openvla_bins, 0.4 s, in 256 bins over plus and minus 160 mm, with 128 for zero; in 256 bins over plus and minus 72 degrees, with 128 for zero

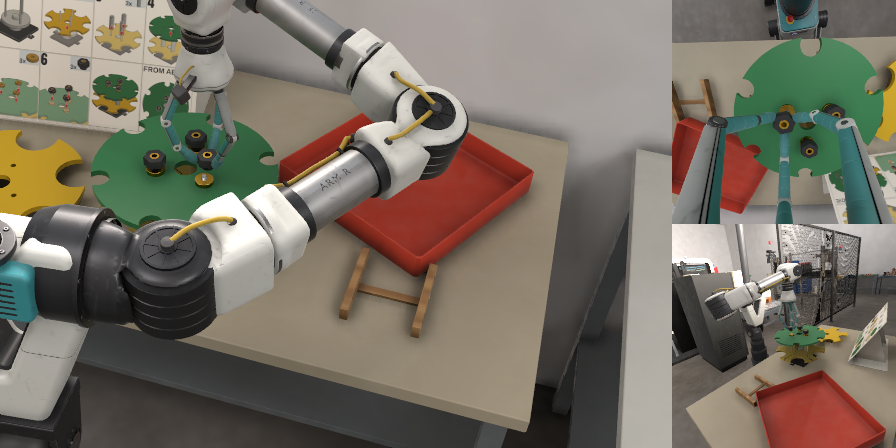R -200 -107 1431, -6 72 69, -68 -53 50, 27, tips 0 -20 199, 16 11 199, -17 11 199. Base. Camera 1140, 7 -73 -68

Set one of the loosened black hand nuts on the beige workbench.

175 123 135 122 186 183 18 128 129 128 127 128 128 129 127 128 128 128 128
